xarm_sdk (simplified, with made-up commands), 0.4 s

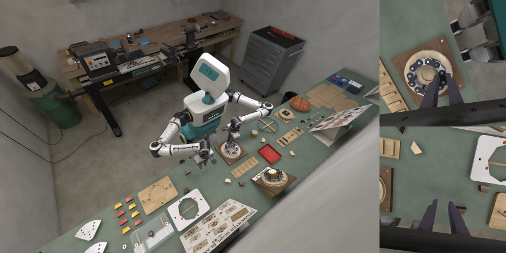R 388 -267 1010, 0 0 -100, 1 -100 0, 30. L 314 66 947, 0 0 -100, -97 24 0, 20. Base. Camera 757 -598 2095, -52 32 -79, 54 84 -1
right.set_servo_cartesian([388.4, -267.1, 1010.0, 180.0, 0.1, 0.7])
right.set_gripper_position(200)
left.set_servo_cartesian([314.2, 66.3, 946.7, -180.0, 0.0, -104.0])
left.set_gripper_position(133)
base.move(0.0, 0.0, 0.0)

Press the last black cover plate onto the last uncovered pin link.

left.set_servo_cartesian([314.0, 66.5, 935.2, -179.9, 0.0, -104.0])
left.set_gripper_position(0)
base.move(0.0, 0.1, 0.0)
